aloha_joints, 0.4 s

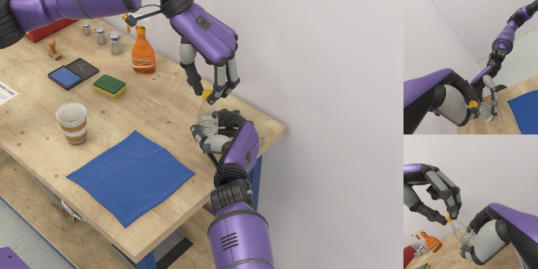R joints 58 51 -64 107 38 -17 107, 861 -131 998, 18 94 -30, 98 -17 4, 51, tips 29 43 218, 36 121 219, 7 120 220, -21 116 212, -48 117 191. L joints 99 4 -73 56 100 -73 -26, 865 -124 1120, 0 -1 -100, -22 98 -1, 21, tips 27 -57 217, 42 -103 219, 10 -104 219, -17 -72 100, -39 -73 90. Torso joints 405. Camera -6 -927 2129, 51 49 -71, 68 -73 -1
[1.731, 0.073, -1.276, 0.978, 1.743, -1.270, -0.450, 0.12, 0.027, -0.057, 0.217, 0.042, -0.103, 0.219, 0.010, -0.104, 0.219, -0.017, -0.072, 0.100, -0.039, -0.073, 0.090, 1.007, 0.892, -1.111, 1.861, 0.670, -0.298, 1.876, 0.31, 0.029, 0.043, 0.218, 0.036, 0.121, 0.219, 0.007, 0.120, 0.220, -0.021, 0.116, 0.212, -0.048, 0.117, 0.191, 0.405]

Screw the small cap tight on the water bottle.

[1.748, 0.096, -1.316, 1.029, 1.727, -1.227, -0.343, 0.23, 0.027, -0.046, 0.217, 0.043, -0.118, 0.219, 0.010, -0.119, 0.219, -0.017, -0.071, 0.103, -0.037, -0.069, 0.095, 1.012, 0.892, -1.115, 1.860, 0.687, -0.299, 1.866, 0.22, 0.030, 0.087, 0.204, 0.036, 0.098, 0.213, 0.007, 0.104, 0.215, -0.021, 0.112, 0.211, -0.048, 0.117, 0.191, 0.405]
